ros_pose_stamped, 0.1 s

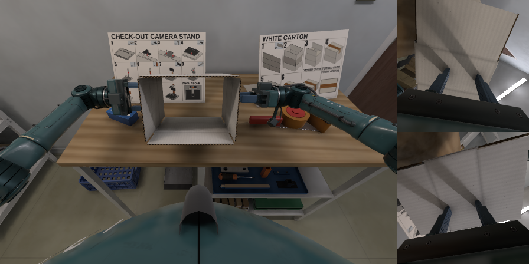R 551 -113 1032, 0 100 0, -89 0 45, 56. L 551 158 1032, 1 -100 0, 46 0 89, 60. Base. Head 0 48. Camera 108 0 1354, 67 0 -74, 0 -100 0
right_pose: {position: {x: 0.5509, y: -0.1131, z: 1.0324}, orientation: {x: -0.370, y: 0.602, z: 0.604, w: 0.368}}
right_gripper: {position: 0.0560}
left_pose: {position: {x: 0.5505, y: 0.1579, z: 1.0321}, orientation: {x: 0.687, y: 0.170, z: -0.165, w: 0.687}}
left_gripper: {position: 0.0596}
base: {forward: 0.0000, left: 0.0000, turn_left: 0.000}
head: {pan: 0.002, tilt: 0.839}

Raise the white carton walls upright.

right_pose: {position: {x: 0.5538, y: -0.1111, z: 1.0367}, orientation: {x: -0.326, y: 0.628, z: 0.629, w: 0.324}}
left_pose: {position: {x: 0.5547, y: 0.1494, z: 1.0371}, orientation: {x: 0.674, y: 0.216, z: -0.217, w: 0.672}}
left_gripper: {position: 0.0599}
base: {forward: 0.0000, left: 0.0001, turn_left: 0.000}
